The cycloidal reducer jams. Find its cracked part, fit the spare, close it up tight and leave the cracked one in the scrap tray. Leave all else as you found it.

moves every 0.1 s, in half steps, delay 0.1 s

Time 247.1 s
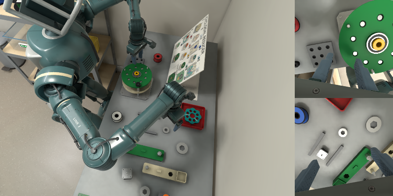C559 R528679326500600500560500420106e470639280 L494687419501600499444499417044e481634492

L497510575500464500500
L498516573500466502500
L498520573500466502500
L498524573502464500500e449510553
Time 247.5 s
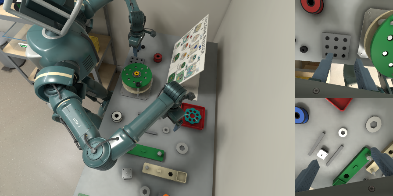C559 R528679326500600500560500420106e470639280 L493689436500600498468499405044e471636507

L496526573502464500500e445508550
L498526571500464500500
L498526571500464500500
L496526571502466500500
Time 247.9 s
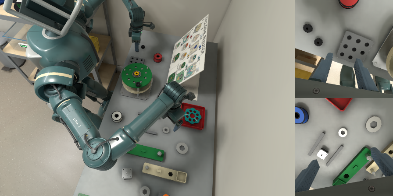C559 R528679326500600500560500420106e470639280 L493695452500600498496498400044e459639518

L496526571502466500500
L497530565500464500500
L499538555500464500500
L501552535500464500500
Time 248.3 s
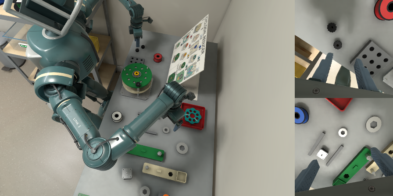C559 R528679326500600500560500420106e470639280 L492702467500600499523499403044e446644526

L499560514502466500500
L499540504502480500500
L500514500
hold
